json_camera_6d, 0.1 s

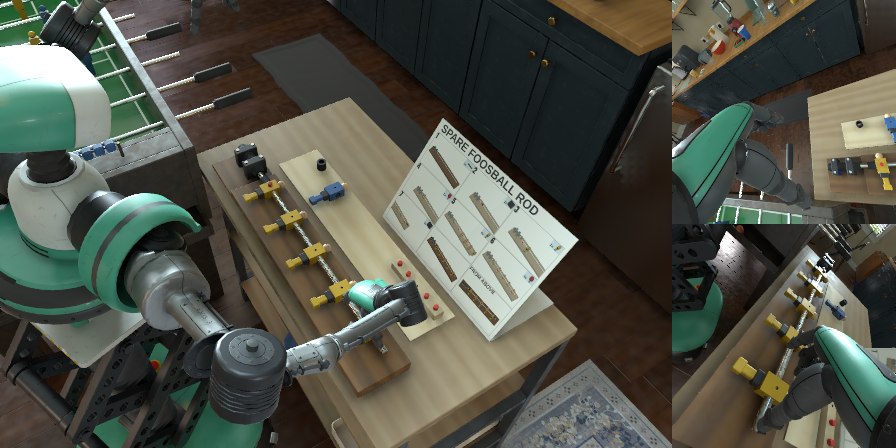R 54 199 1156, 1 64 77, -55 -64 54, 71, tips 15 -12 123, 16 105 124, 6 44 74, -10 40 66, -21 39 60. L -253 -432 1172, 1 64 77, -60 62 -51, 96, tips 15 12 123, 21 -106 124, 4 -106 125, -13 -107 122, -28 -104 102. Base. Camera 1890, 0 -64 -77
{"right": {"position": [0.054, 0.199, 1.156], "rotation": [-0.837, 0.424, -0.345, -0.547, -0.638, 0.542], "gripper": 0.071, "thumb": [0.015, -0.012, 0.123], "index": [0.016, 0.105, 0.124], "middle": [0.006, 0.044, 0.074], "ring": [-0.010, 0.040, 0.066], "little": [-0.021, 0.039, 0.060]}, "left": {"position": [-0.253, -0.432, 1.172], "rotation": [0.800, 0.458, -0.388, -0.600, 0.616, -0.510], "gripper": 0.096, "thumb": [0.015, 0.012, 0.123], "index": [0.021, -0.106, 0.124], "middle": [0.004, -0.106, 0.125], "ring": [-0.013, -0.107, 0.122], "little": [-0.028, -0.104, 0.102]}, "base": [0.000, 0.000, 0.000]}

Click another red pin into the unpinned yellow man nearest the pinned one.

{"right": {"position": [0.068, 0.179, 1.175], "rotation": [-0.903, 0.360, -0.235, -0.428, -0.691, 0.582], "gripper": 0.058, "thumb": [0.015, -0.003, 0.124], "index": [0.015, 0.089, 0.123], "middle": [0.006, 0.044, 0.074], "ring": [-0.010, 0.040, 0.065], "little": [-0.021, 0.039, 0.060]}, "left": {"position": [-0.253, -0.432, 1.172], "rotation": [0.800, 0.458, -0.388, -0.600, 0.617, -0.509], "gripper": 0.096, "thumb": [0.015, 0.012, 0.123], "index": [0.021, -0.106, 0.124], "middle": [0.004, -0.106, 0.125], "ring": [-0.013, -0.107, 0.122], "little": [-0.028, -0.104, 0.102]}, "base": [0.000, 0.000, 0.000]}
